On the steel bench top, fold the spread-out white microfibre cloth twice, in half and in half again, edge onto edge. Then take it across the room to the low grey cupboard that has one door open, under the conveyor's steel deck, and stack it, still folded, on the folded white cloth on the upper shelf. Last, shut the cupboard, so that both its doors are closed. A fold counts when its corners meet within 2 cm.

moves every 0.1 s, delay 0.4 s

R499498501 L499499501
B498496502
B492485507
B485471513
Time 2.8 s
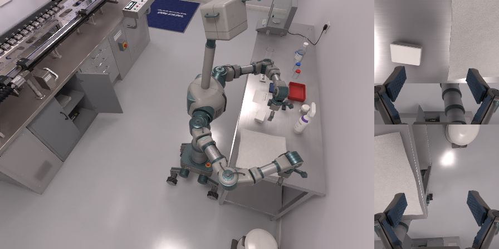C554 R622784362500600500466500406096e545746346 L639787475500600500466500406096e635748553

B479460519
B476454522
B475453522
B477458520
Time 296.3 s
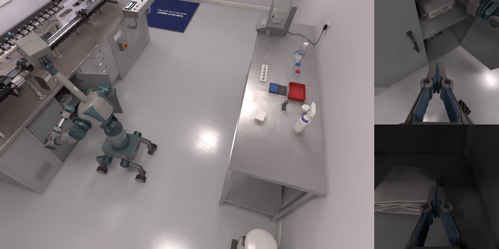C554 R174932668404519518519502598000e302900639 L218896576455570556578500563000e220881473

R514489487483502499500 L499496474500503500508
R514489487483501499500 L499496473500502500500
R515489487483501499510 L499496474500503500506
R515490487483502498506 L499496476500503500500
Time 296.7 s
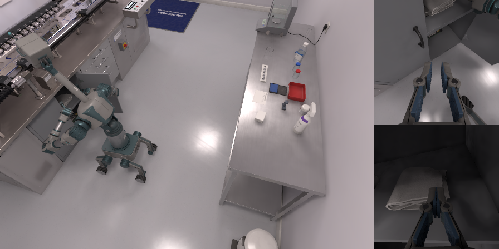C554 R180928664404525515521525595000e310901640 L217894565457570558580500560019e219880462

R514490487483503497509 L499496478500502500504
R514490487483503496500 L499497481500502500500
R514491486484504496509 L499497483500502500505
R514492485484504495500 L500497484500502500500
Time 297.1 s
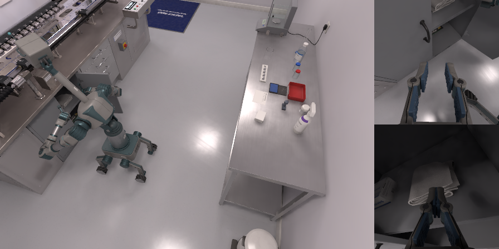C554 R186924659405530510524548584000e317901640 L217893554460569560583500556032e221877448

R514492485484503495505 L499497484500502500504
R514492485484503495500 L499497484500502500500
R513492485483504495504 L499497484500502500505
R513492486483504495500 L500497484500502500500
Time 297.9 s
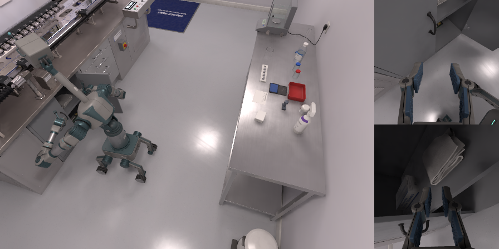C554 R199918646411546500540579547020e326905634 L216891538464569562586500551049e226871428

R513492485484503495500 L499497484500502500500
R509494490489502496500 L499498489
hold
hold
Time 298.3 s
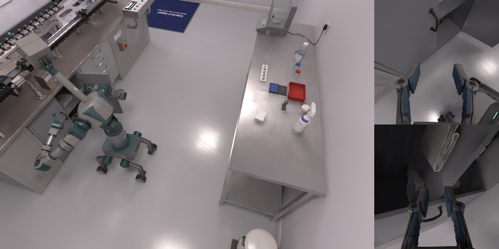C554 R205915640414551492548584524029e329906632 L215890532466569563588500548057e230867419

R501498500
hold
hold
L501498500
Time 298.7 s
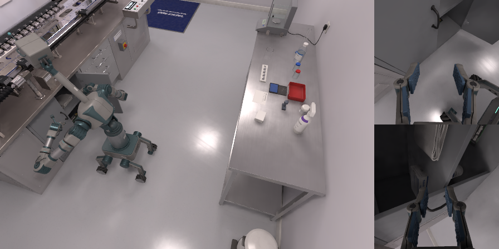C554 R209914636417554486554584509029e330906631 L215890527467570564589500547057e234864414

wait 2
R520492491501499495488 L501499500
R540484483502498490480
R546477484502497489500
R542473491502495490487
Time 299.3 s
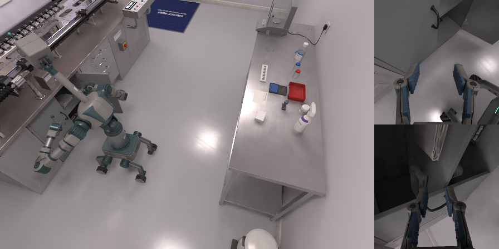C554 R209914636417554486553584509029e331906631 L215890527467570564588500547057e233864414

R536465502502493492500
R530458512501492495500
R526455515501492496500e503477522
R525455516501492496500
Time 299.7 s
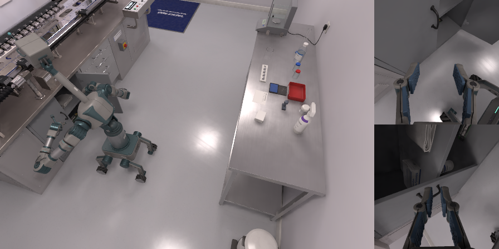C554 R222908631424563486562577512009e339902634 L215890527467569564589500546057e233864414

R526455516501492496500
R526455516501492497493
R526455517501491497500
R525456518501491496500
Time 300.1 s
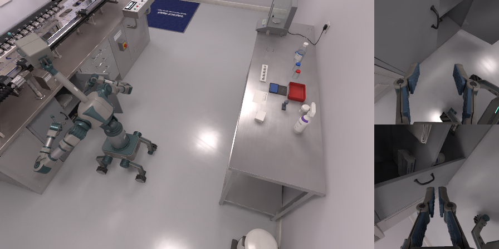C554 R236892634431570480567571521007e344892643 L215890527467570564589500547057e233864414

R525460525501490496500
R524466533502489496500e497470518
R520475540503487495500e499466518
R517484545503486495500e493471516
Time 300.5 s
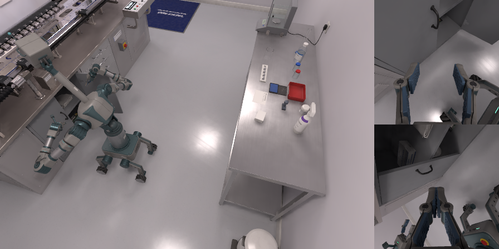C554 R248873642438574474567568530000e344883651 L215890527467570564589500547057e233864414

R514492549504486496500
R512497550504486496500
R511498551505486496500
R511499551505487496500
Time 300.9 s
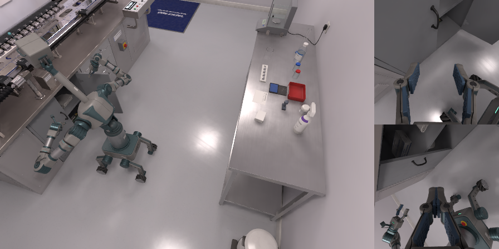C554 R257860653446578468566563541000e343871658 L215890527467570564589500547057e233864414

R511503550505486495500
R510509545505486496500
R506523530502486499500
R502539513499485501500
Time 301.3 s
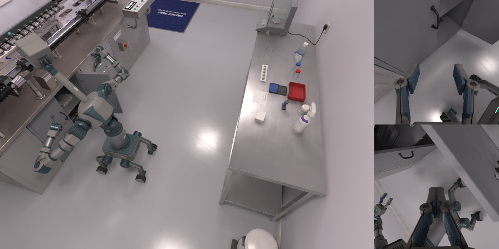C554 R263858678460583460557556560000e339860663 L215890528467570564589500547057e233864414

R499548501497486502500
R498547491496488503500e500497500
R498534474497494502500e508518496
R498519458499501501500e519538489
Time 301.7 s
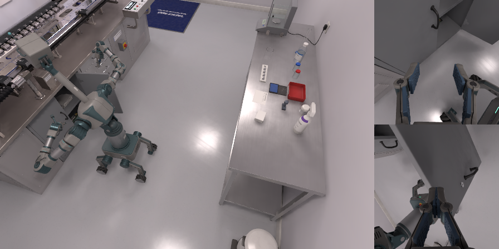C554 R266863697473586456545551573000e334846667 L215890527467570564588500547057e234864414

R496508451500506501500e522542485
R495504450500509501500e520534485
R491503451499511501500
R489503453498511501500
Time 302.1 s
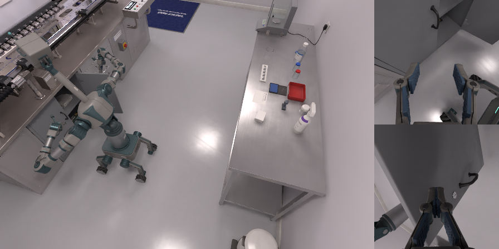C554 R265882695480583447531556576000e335848667 L215890528467570564588500547057e234864414

R484503455499511501500
R480504457499512500500
R477504459498513500500
R474503461498513501500
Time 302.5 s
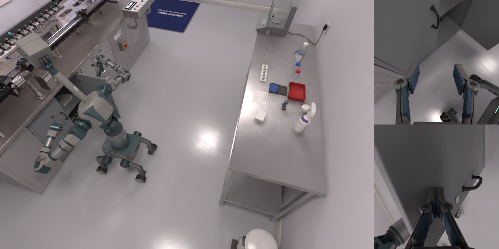C554 R262886671472582451540557572000e345865660 L215890527467570564588500547057e234864414

R470503463499513501500
R467504466500514501500
R464504470500515502500
R463503473499515502500e477475516
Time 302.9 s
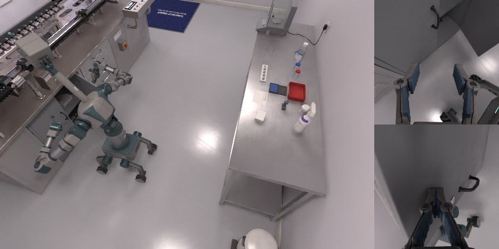C554 R253889652463582456552557563000e347871657 L215890527467570564588500547057e234864414

R468502480499512501500
R474501486500510502500
R478501489500509502500
R478501491499510501500e477496505
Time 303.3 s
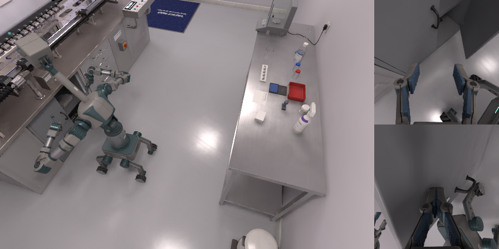C554 R241891639456582463562558553000e341867660 L215890527467570564588500547057e234864414

R473502493499512501500e471530496
R468503492500513501500e464546489
R465503491500515501500
R463502492500517501500
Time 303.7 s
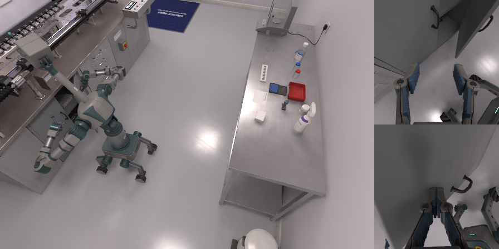C554 R226893630448581471570559539000e332854666 L215890527467570564588500547057e234864414

R465502496501518501500
R470502499501517501500
R474502500501517501500
R475502501501516500500
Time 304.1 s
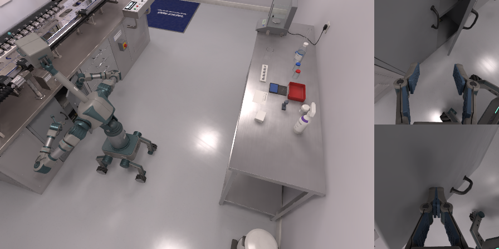C554 R214894628444580480576560527000e317869663 L215890528467570564588500547057e233864415

R483501501500511500500
R494499500500505501500
hold
R501499500
